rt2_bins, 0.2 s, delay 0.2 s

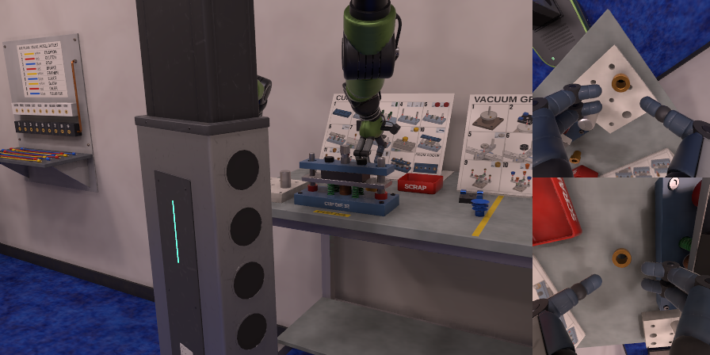R 541 156 82, 0 0 -100, -98 -21 0, 47, tips 0 -33 129, 12 32 130, -12 32 130. L 320 421 96, 0 0 -100, 46 89 0, 46, tips 0 32 129, 12 -31 130, -12 -31 130. Base. Camera -558 -728 387, 61 76 -23, 77 -63 -5

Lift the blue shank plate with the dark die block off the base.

0 108 125 155 128 128 130 159 128 128 128 128 128 128 128 128 128 139 115 142 128 128 109 162 128 128 128 128 128 128 128 128 128 128 128 128
